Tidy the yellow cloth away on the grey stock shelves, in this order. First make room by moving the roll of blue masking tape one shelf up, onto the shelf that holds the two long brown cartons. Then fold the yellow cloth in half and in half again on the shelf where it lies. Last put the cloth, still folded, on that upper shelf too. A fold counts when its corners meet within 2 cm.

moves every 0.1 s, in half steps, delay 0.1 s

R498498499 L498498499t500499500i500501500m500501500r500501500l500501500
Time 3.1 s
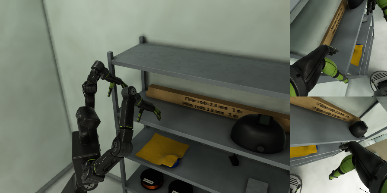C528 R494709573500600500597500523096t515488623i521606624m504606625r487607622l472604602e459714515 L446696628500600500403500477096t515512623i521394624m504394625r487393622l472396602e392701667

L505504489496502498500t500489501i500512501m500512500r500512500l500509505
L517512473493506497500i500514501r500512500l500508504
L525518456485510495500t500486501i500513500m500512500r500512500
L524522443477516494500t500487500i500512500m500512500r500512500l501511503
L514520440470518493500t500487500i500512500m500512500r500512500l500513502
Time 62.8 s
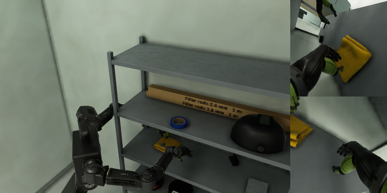C528 R555819609521596518572472564051t515514624i521580625m504579625r487580621l473582609e488778518 L522823676523596517435502576024t515473624i521434626m504434626r487433622l473431609e425771706

L467500509485478519500
L471500506485480517500
L478500505487484514500
L485498504491488509500
hold
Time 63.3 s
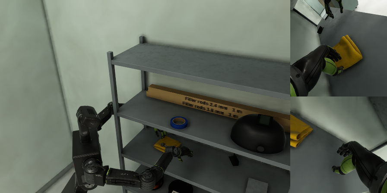C528 R555819609521596518572472564051t515514624i521580625m504579625r487580621l473582609e488778518 L515824678506600506422501562024t515473624i521434626m504434626r487433622l473431609e421770708

hold
hold
L510496474502502496500
L525498450503504493500
L536498431505506489500
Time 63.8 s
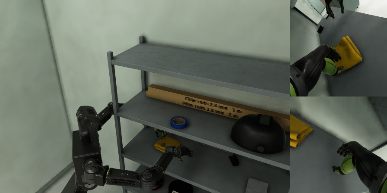C528 R555819609521596518572472564051t515514624i521580625m504579625r487580621l473582609e488778518 L516823675506600506421501561024t515473624i521434626m504434626r487433622l473431609e422770708

L544498423504508486500
L540500432503508488500
L530506450504504491500
L519514469503502495500
L510520483
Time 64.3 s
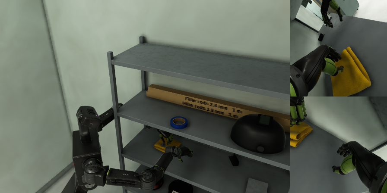C528 R555819609521596518572472564051t515514624i521580625m504579625r487580621l473582609e488778518 L527825659516598509425506566024t515473624i521434626m504434626r487433622l473431609e432770701

L507522490
L505520489
L501512487
L495504487
L493498486e504490495
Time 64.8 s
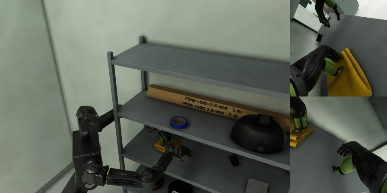C528 R555819609521596518572472564051t515514624i521580625m504579625r487580621l473582609e488778518 L528830656516598509425506566024t515473624i521434626m504434626r487433622l473431609e435773699

L494496489e507492494
L495496491
hold
hold
hold
L498500499
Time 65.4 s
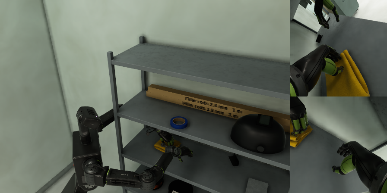C528 R555819609521596518572472563051t515514624i521580625m504579625r487580621l473582609e488778518 L528830654516598509425507566024t515473624i521434626m504434626r487433622l473431609e436771699

L497504497
L496502494
L495500491
L494498489
L494498489
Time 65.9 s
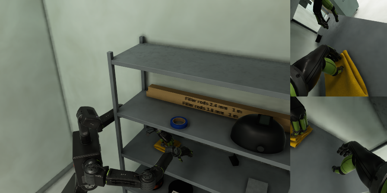C528 R555819609521596518572472564051t515514624i521580625m504579625r487580621l473582609e488778518 L527831653516598509425507566024t515473624i521434626m504434626r487433622l473431609e436772699

hold
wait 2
L499500497
L499504497
L496502494
L494500493
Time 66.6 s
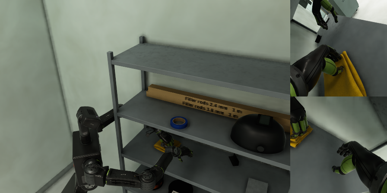C528 R555819609521596518572472564051t515514624i521580625m504579625r487580621l473582609e488778518 L527831652516598509425507566024t515473624i521434626m504434626r487433622l473431609e436772698

L495498491
L495498491
L496496494
hold
hold
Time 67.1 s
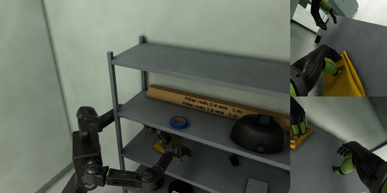C528 R555819609521596518572472564051t515514624i521580625m504579625r487580621l473582609e488778518 L527832650516598509425507566024t515473624i521434626m504434626r487433622l473431609e436771698

hold
L498474499t500509500i500491500m500491500r500491500l500491500
L499452497501502498500
L497456497501514494500
L495478497502526490500
L495492497503532488500
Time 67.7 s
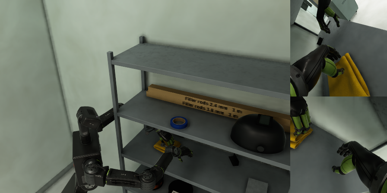C528 R555819608521596518572472563051t515514624i521580625m504579625r487580621l473582609e488778518 L527825650519598508428508569041t515481624i521426626m504425626r487425622l473422610e435769699

L496496498503532488500
L496498498503532488500
L495498497504532486500
L494498499504532486500
L496498500503532488500
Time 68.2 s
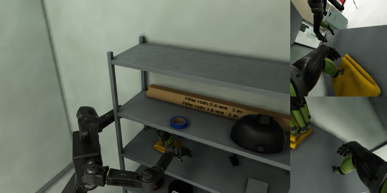C528 R555819609521596518572472563051t515514624i521580625m504579625r487580621l473582609e488778518 L526824649532595504453512588042t515482624i521425626m504425626r487424622l473422609e434775700

L496498498505532489500
L496498498505534489500
L496496498503534488500
L496496498504532486500
L496498498504532486500
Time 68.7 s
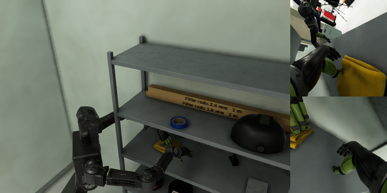C528 R555819609521596518572472564051t515514624i521580625m504579625r487580621l473582609e488778518 L526823649542591495484513598042t515482624i521425626m504425626r487424622l473422609e434781700

L496498498503532488500
L496498498503532488500
L496498498503532488500
L498498499505530489500
L498498499505528489500
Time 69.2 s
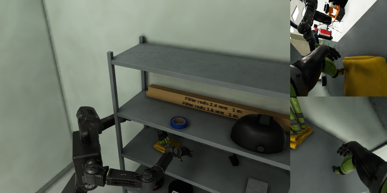C528 R555819609521596518572472564051t515514624i521580625m504579625r487580621l473582609e488778518 L526823649549586484515510598042t515482624i521425626m504425626r487424622l473422609e437784697

L498496499503522493500
L496498498503514495500
hold
L496498498500502500500
hold
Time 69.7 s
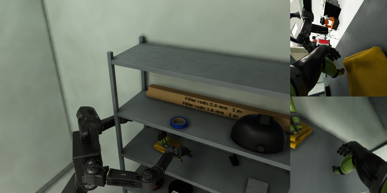C528 R555819609521596518572472563051t515514624i521580625m504579625r487580621l473582609e488778518 L526823649552583477532506594042t515482624i521425626m504425626r487424622l473422609e439785695

hold
L500512500498500499500
L502526501496502500500
L501530503
L499524502497502501500
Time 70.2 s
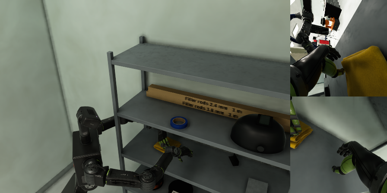C528 R555819608521596518572472563051t515514624i521580625m504579625r487580621l473582609e488778518 L526826649551582475533508594042t515482624i521425626m504425626r487424622l473422609e440787694

L497518501
L496516498
L498508499
hold
hold
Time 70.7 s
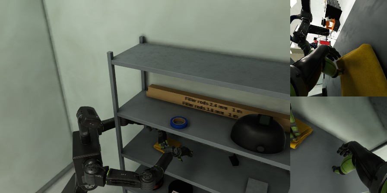C528 R555819609521596518572472564051t515514624i521580625m504579625r487580621l473582609e488778518 L527832650550582474534509594042t515482624i521425626m504425626r487424622l473422609e440789693

hold
Lt500494500i500506500m500506500r500505500l500503500
hold
Li500507500m500506500r500505500l500504500
Lt500495500i500507500m500506500r500505500l500504500
Lt500496500i500507500m500506500r500505500l500504500
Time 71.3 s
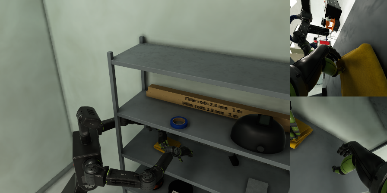C528 R555819609521596518572472563051t515514624i521580625m504579625r487580621l473582609e488778518 L527832650550582474534509594030t515476624i521432626m504431626r487430622l473426609e440789693

Lt500496500i500507500m500506500r500505500l500504500
Lt500495500i500507500m500506500r500505500l500505500
Lt500495500i500507500m500506500r500505500l500505500
L496496498t500495500i500507500m500506500r500505500l500505500
L496492498t500495500i500507500m500506500r500505500l500505500
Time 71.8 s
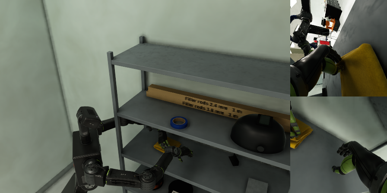C528 R555819609521596518572472563051t515514624i521580625m504579625r487580621l473582609e488778518 L527832650550582474534509594013t515469625i521443626m504441626r487438622l473433610e440789693

L498486499t500495500i500508499m500506500r500505500l500506500
L496478498t500495500i500508498m500506499r500505500l500506500
L494472499t500494499m500506499r500505500l500506500
L493470501t500492499m500506499r500505500l500506500
L493476501t500493498m500501499r500508500l500510500
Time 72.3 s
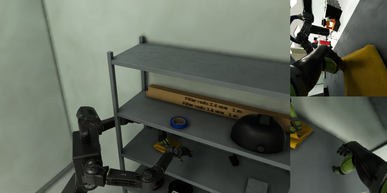C528 R555819609521596518572472564051t515514624i521580625m504579625r487580621l473582609e488778518 L526827650550582474534509594002t515466625i521449626m504449626r487446622l472442610e440788694

Lt501484495i499509496m500503498
Lt502477492i498514495m501505497
Lt502476491i498515494m501506497
hold
hold
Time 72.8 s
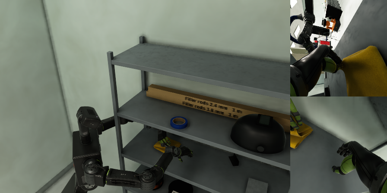C528 R555819609521596518572472563051t515514624i521580625m504579625r487580621l473582609e488778518 L526825650550582474534509594000t514464625i517449626m504450625r487453622l472451610e439786694

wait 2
L495496496
L495496491
L495498491
L495498491
L494498493
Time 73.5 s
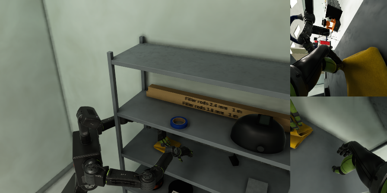C528 R555819609521596518572472564051t515514624i521580625m504579625r487580621l473582609e488778518 L525825649550582474534509594000t513464625i517449625m504450625r487453622l472451610e439786694

hold
hold
hold
L497496492
L496496489
L495498491
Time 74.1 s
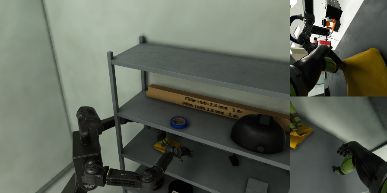C528 R555819609521596518572472564051t515514624i521580625m504579625r487580621l473582609e488778518 L525825648550582474534509594000t513464625i517449625m504450625r487453622l472451610e439787695

hold
hold
hold
hold
L495506496
L493516492
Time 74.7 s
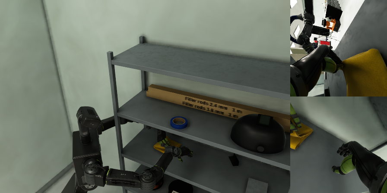C528 R555819609521596518572472564051t515514624i521580625m504579625r487580621l473582609e488778518 L524825647550582474534509594000t513464625i517449625m504450625r487453622l472451610e439787695

L493522492
L494520493
hold
L498500499
hold
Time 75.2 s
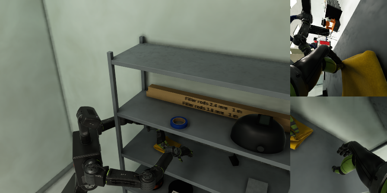C528 R555819609521596518572472564051t515514624i521580625m504579625r487580621l473582609e488778518 L524830646550582474534509594000t513464625i517449625m504450625r487453622l472451610e438789695

hold
L497496497
L497492497t503486495i503506498m500498499r499493501l499494501
L499472497t502504499i503491501m500489500r499484501l497482501
L497454501502498501500t501516499i502478500m500480500r499475501l499477500
L494458508499488506500t501518499i502476500r500483500l501479499
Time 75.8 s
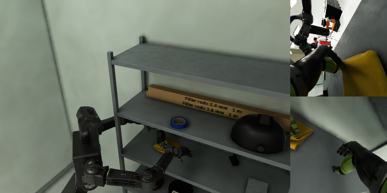C528 R555819609521596518572472564051t515514624i521580625m504579625r487580621l473582609e488778518 L524827646550582474534509594003t514465625i519449626m504447625r487446622l471444611e438788695

L491474516499478511500i501482499m500487500r502492499
L490488522499472513500t500506500i501491498m500492500r501494499l502494499
L492494527498468514500t500501500i500498499
L492498527497466516500
L492498527499466517500l500499500
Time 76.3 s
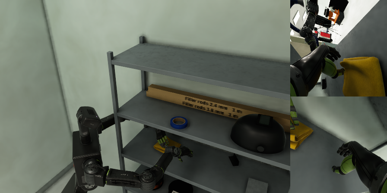C528 R555819609521596518572472564051t515514624i521580625m504579625r487580621l473582609e488778518 L522822651546587483513512598043t515483624i521425625m504426625r487426622l472423609e434784700

L491500524499468517500
L490500526500468515500
L492498527500466515500
L495498526500466515500e487478509
L493498525497466516500
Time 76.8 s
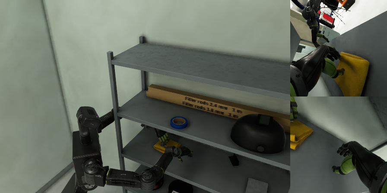C528 R555819609521596518572472564051t515514624i521580625m504579625r487580621l473582609e488778518 L520822659535593495480513597043t515482624i521425625m504425625r487424622l472422609e429780704

L491498524497466516500
L490498526500466515500
L490496526500466515500
L490496526499468517500
L490498526499468517500
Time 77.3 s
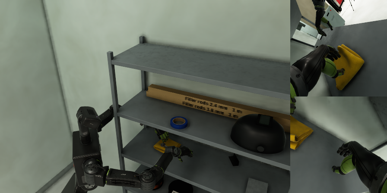C528 R555819609521596518572472564051t515514624i521580625m504579625r487580621l473582609e488778518 L518823667521598503448509585043t515482624i521425625m504425625r487424622l472422609e425775706

L490500526500468515500
L493498525499470513500
L495498520499476511500
L497498512501484507500
hold
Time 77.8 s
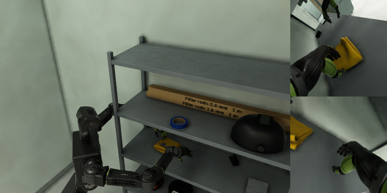C528 R555819609521596518572472564051t515514624i521580625m504579625r487580621l473582609e488778518 L516823675507600505426501568043t515482624i521425625m504425625r487424622l472422609e423772707

L499496497500498500500
hold
hold
L515502476499506497500
L534508454499510493500
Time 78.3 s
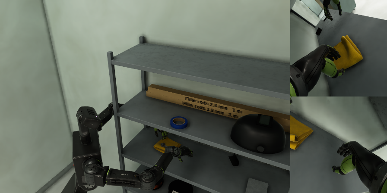C528 R555819609521596518572472564051t515514624i521580625m504579625r487580621l473582609e488779518 L516823675505600506424500565043t515482624i521425625m504425625r487424622l472422609e423771707

L550512435498514490500
L554514430498514490500
L536522442499510493500
L514530460500504496500
L496524470
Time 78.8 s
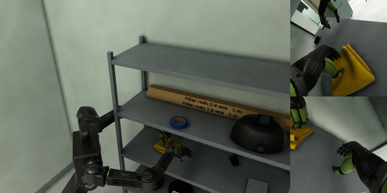C528 R555819608521596518572472563051t515514624i521580625m504579625r487580621l473582609e488779518 L528828659512599503432506573043t515482624i521425625m504425625r487424622l472422609e435775699

L487512470
L484502468
L484498468
L483492470
L481484474
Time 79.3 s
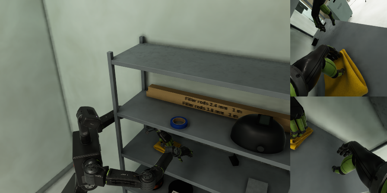C528 R555819609521596518572472563051t515514624i521580625m504579625r487580621l473582609e488778518 L525831651513599503432507573043t515482624i521425625m504425625r487424622l472422609e435775699

L479468493
L478454514
L476464546501496503500
L475482574501490507500
L475496588500488509500e466494522
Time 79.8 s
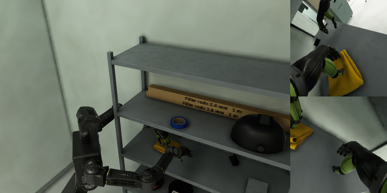C528 R555819608521596518572472563051t515514624i521580625m504579625r487580621l473582609e488778518 L519823656512599504430505571043t515482624i521425625m504425625r487424622l472422609e431772702

L475500588500490509500
L479500570500492509500
L485500546502494505500
L493498521501496503500
hold
